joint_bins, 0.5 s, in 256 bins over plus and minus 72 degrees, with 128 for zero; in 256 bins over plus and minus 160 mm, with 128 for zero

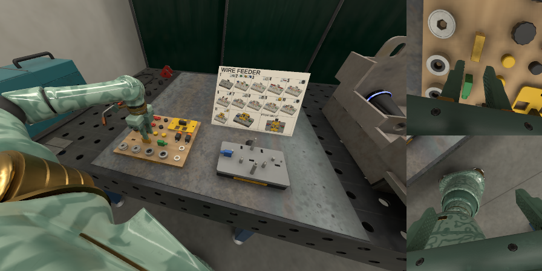R joints 135 50 -88 123 -98 126 -147, 334 -195 333, 0 0 -100, 0 -100 0, 110. L joints 116 94 -115 111 117 -101 -20, 363 498 82, 0 0 -100, 93 36 0, 28. Torso joints 305. Base. Head 35 44. Camera 146 47 495, 59 41 -70, 57 -82 0

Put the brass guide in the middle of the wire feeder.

128 128 128 128 128 128 128 255 126 131 127 124 126 131 120 64 128 128 128 128 128 128
